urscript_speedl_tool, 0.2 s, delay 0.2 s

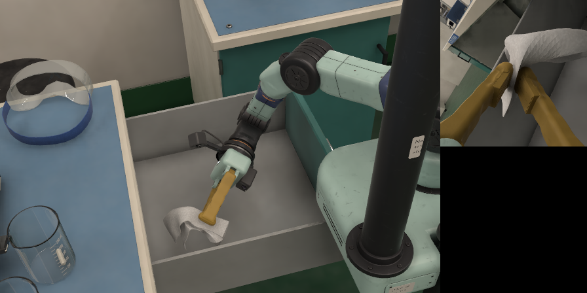R -79 764 591, -40 17 -90, -36 87 33, 5. Camera 889, -5 71 70, 100 7 0

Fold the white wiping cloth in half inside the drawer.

speedl(in_tool([-0.005, -0.003, -0.006, -0.01, 0.00, 0.60]), a=5)
rq_move(238)
